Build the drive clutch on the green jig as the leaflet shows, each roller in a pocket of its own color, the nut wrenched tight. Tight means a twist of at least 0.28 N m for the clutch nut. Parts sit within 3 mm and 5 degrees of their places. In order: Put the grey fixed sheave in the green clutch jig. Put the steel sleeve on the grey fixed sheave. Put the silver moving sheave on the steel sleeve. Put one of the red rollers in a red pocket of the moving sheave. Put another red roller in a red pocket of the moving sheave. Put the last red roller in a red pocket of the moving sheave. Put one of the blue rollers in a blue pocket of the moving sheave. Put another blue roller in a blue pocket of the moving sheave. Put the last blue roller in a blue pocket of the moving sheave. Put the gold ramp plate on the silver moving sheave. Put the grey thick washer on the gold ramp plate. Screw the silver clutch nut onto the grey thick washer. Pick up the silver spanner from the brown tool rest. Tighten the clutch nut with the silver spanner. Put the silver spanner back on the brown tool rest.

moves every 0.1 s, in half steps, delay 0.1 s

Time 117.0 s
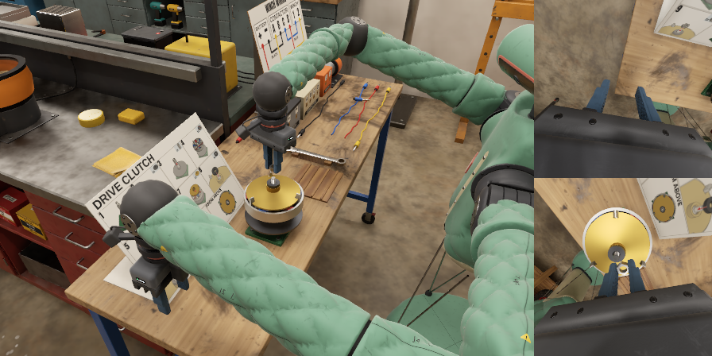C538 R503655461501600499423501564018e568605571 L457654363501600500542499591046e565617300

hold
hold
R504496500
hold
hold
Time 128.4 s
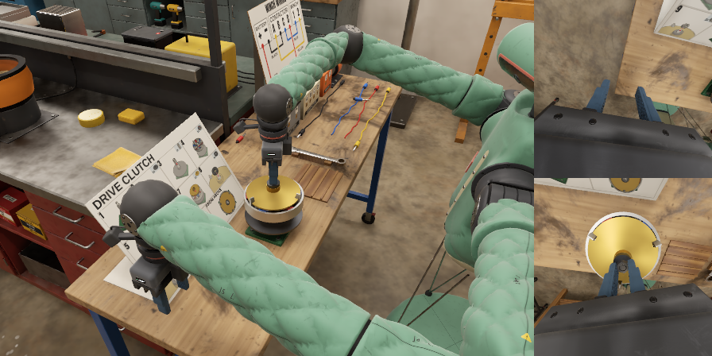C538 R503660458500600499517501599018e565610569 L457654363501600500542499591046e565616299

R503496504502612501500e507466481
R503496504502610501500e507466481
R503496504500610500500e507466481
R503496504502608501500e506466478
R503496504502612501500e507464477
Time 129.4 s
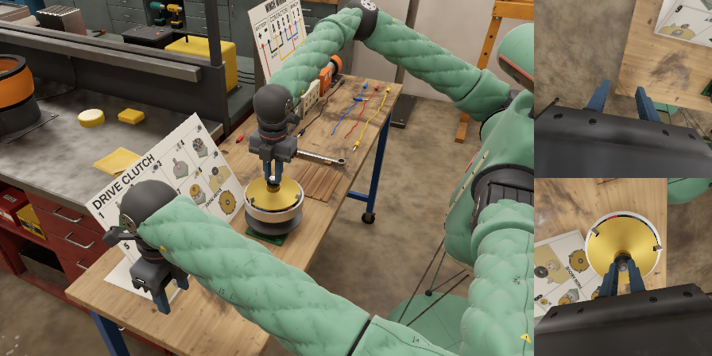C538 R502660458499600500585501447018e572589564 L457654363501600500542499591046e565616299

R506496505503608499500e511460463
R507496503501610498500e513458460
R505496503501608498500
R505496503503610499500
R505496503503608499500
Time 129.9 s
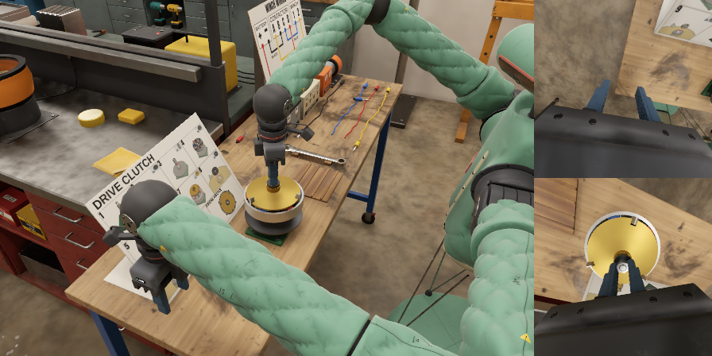C538 R502660459500600500502500400018e578576558 L457654363501600500542499591046e565616300

R505496503501608498500
R505496503500610500500e517456442
R506496501500612500500e520454434
R506496501501612498500e520458430
R506496501501608498500
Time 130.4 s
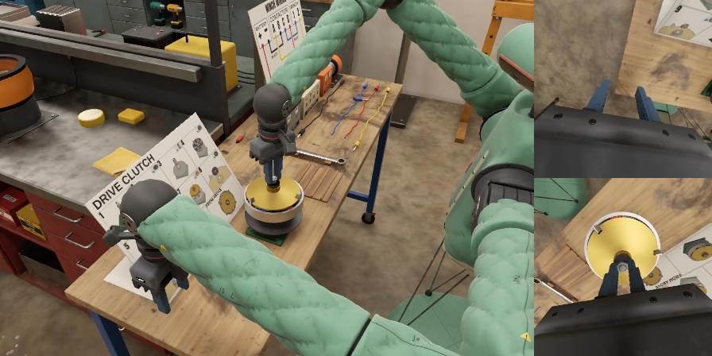C538 R503661459501600500418500443018e586562546 L457654363501600500542500591046e565616299

R504496500500608500500
R504496500500610500500
R504496500501610498500
R504496500501600498515
R504496500500566500512
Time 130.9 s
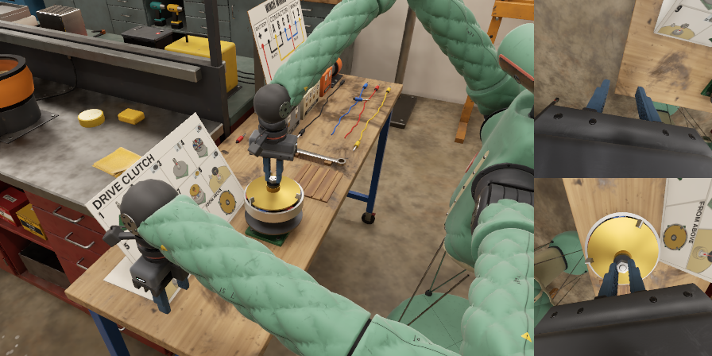C538 R503661459501600499407501536018e594551530 L457654363501600500542500591046e565616300

hold
R503496504500504500500
hold
hold
hold
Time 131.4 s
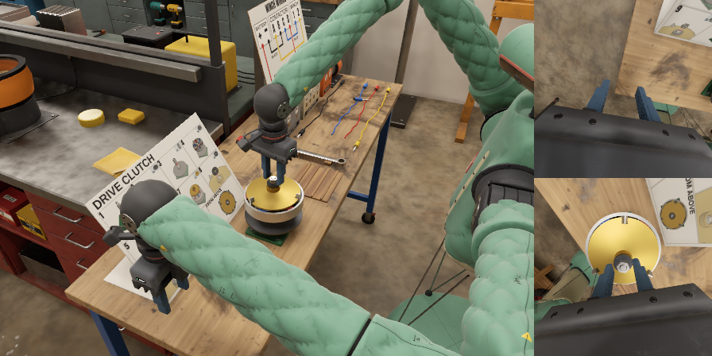C538 R503660458500600499422501562033e597548524 L457654363501600500542500591046e565616300

hold
hold
hold
hold
R504498502500456500500
R504498502500412500500
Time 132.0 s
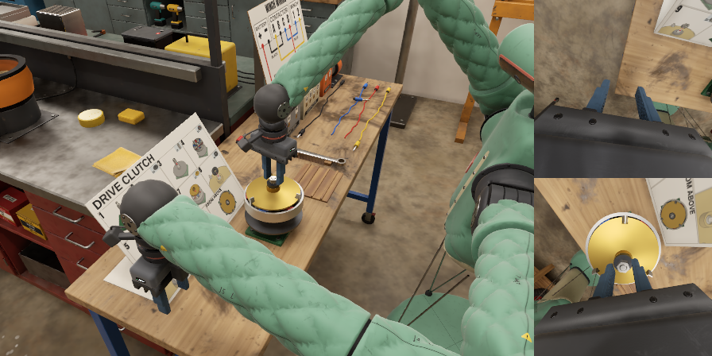C538 R503660458500600499421501562030e597548524 L457654363501600500542499591046e565616300

R501500503500392500500
R499498502500392500500
R502496501500392500500
R504496500500394500500
R504498500500392500500
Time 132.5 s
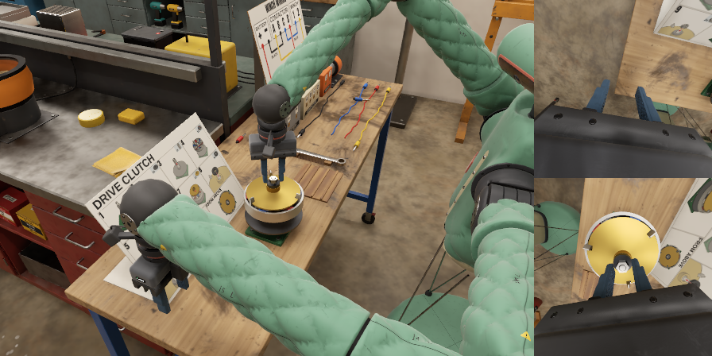C538 R503660459501600500403501477030e589558541 L457654363501600500542500591046e565616300

R504498502499392502500
R504498502500394500500e459560536
R504496502500392500500e461560530
R503498499500390500500e460564527
R504498502500392500500e463566527
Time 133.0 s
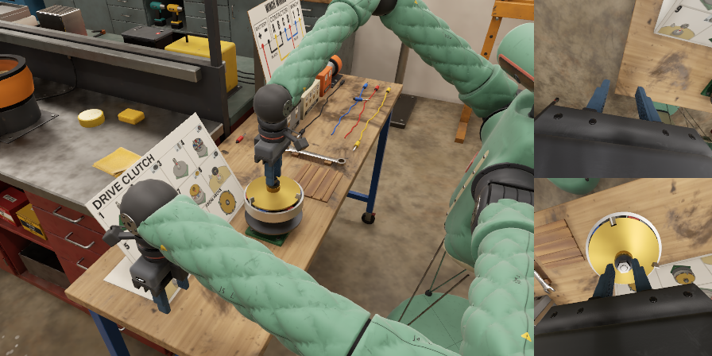C538 R503660459501600501465501407030e581571554 L457654363501600500542500591046e565616300

R504498502500392500500e465564523
R504498502500390500500e464564520
R503498499500392500500e466562515
R503498499500390500500e468562511
R503498499500390500500e471562510
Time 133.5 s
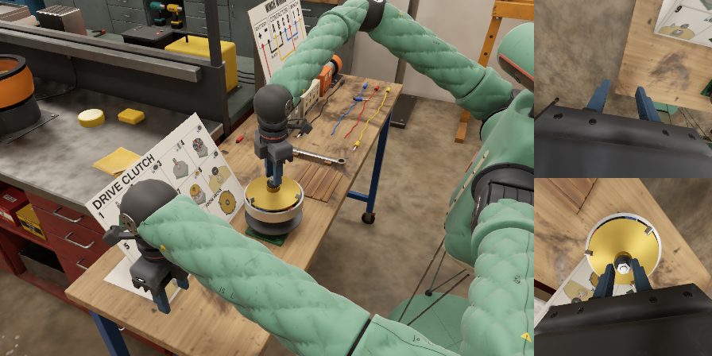C538 R502661459500600501557501418030e574584562 L457653363501600500542500591046e565616299

R504496500500392500500e472558509
R504498502500390500500e473556505
R504498502500392500500e475554501
R503496499500392500500e476554499
R503496499500394500500e477550498
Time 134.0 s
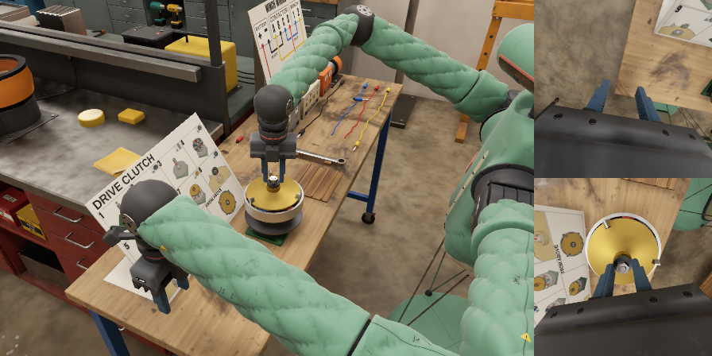C538 R502661458499600501600501503030e569597567 L457654363501600500542499591046e565616299

R502498501500394500500e477548498
R504498502500392500500e479548497
R504498502500390500500e480548495
R504498500500392500500e482544491
R503494499500390500500
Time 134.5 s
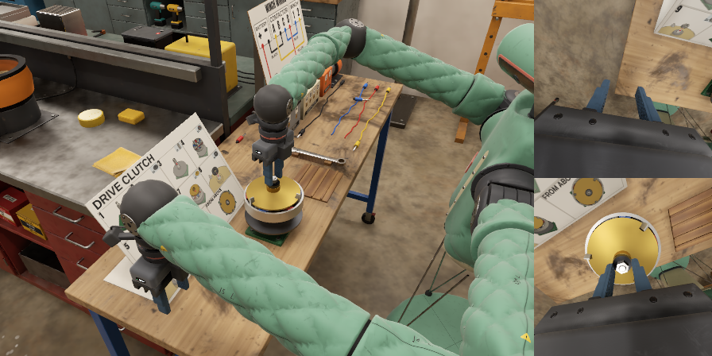C538 R503661458499600499554501584030e566607569 L457654363501600500542499591046e565617299

R503496499500392500500
R502498501502390501500
R504498502502390501500
R504496502500392500500e486532491
R504496502500398500500e487528489
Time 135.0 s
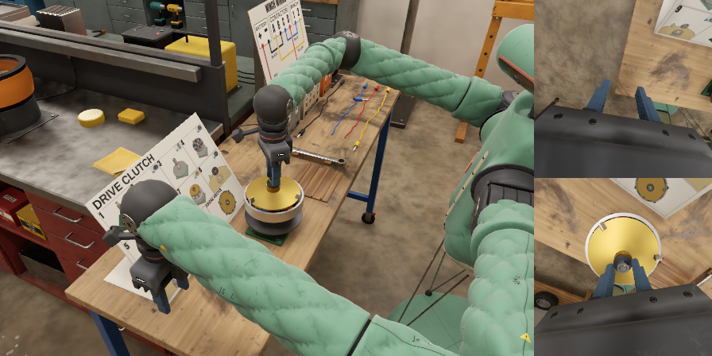C538 R503660458500600499459501591030e563616570 L457654363501600500542499591046e565616299

R502496501500436500500e490520489
R502498501500476500500
hold
R504498502500500500470
hold
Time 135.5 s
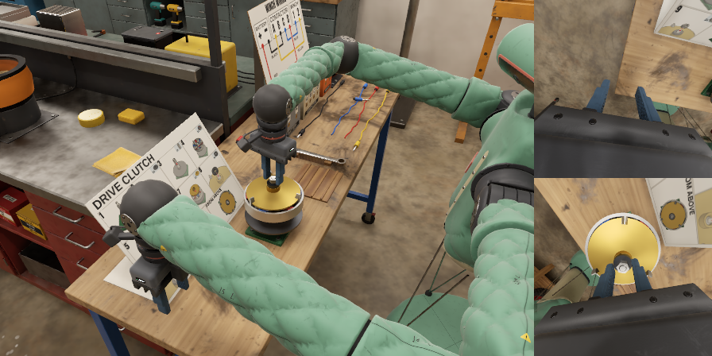C538 R503660458501600499421501561030e562619570 L457654363501600500542499591046e565616299

hold
hold
hold
hold
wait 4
R502496501500544500500
